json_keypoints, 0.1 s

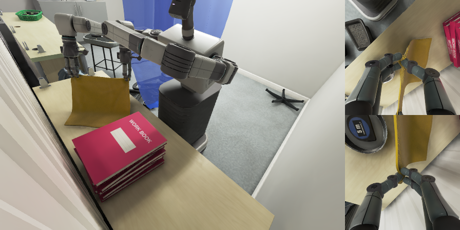R 642 -303 188, 19 21 -96, 64 71 28, 0, tips 0 -8 146, 12 4 147, -12 8 147. L 445 -126 188, 13 13 -98, 66 73 18, 0, tips 0 5 142, 12 -8 145, -12 -8 145. Camera 832 559 633, -57 -48 -67, -71 70 11
{"right": {"points": [619.9, -328.5, 303.5, 636.0, -310.5, 185.6, 648.9, -296.2, 191.2], "thumb": [0.0, -8.0, 145.7], "index": [11.5, 4.1, 147.2], "middle": [-11.5, 7.9, 146.5]}, "left": {"points": [429.1, -141.1, 305.7, 451.3, -118.4, 189.6, 438.2, -133.0, 185.9], "thumb": [0.0, 5.4, 142.0], "index": [11.5, -8.5, 145.2], "middle": [-11.5, -8.1, 144.7]}}

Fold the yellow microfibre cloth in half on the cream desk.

{"right": {"points": [619.7, -329.0, 303.6, 635.8, -310.9, 185.7, 648.6, -296.7, 191.3], "thumb": [0.0, 5.9, 138.4], "index": [11.5, -7.1, 142.0], "middle": [-11.5, -3.0, 141.8]}, "left": {"points": [428.3, -141.4, 306.3, 450.5, -118.7, 190.1, 437.4, -133.4, 186.5], "thumb": [0.0, -13.0, 131.0], "index": [11.5, 8.6, 136.2], "middle": [-11.5, 9.1, 136.3]}}
